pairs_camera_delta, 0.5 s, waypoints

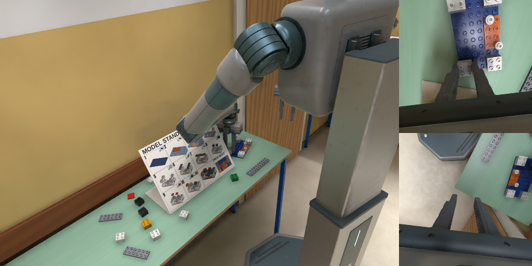R 432 -78 1302, 8 85 52, -89 -17 41, 39. L 163 88 1410, 8 85 51, 90 16 -41, 30. Base. Camera 853, -8 -85 -52

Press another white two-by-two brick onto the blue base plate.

R: position x=+0 y=+0 z=+0 rotation rx=-0.2 ry=+0.5 rz=+0.3 grip=-1 | L: position x=+3 y=+7 z=+4 rotation rx=+0.1 ry=+0.2 rz=+0.2 grip=-10 | base forward=+0 left=+0 turn_left=+0.0
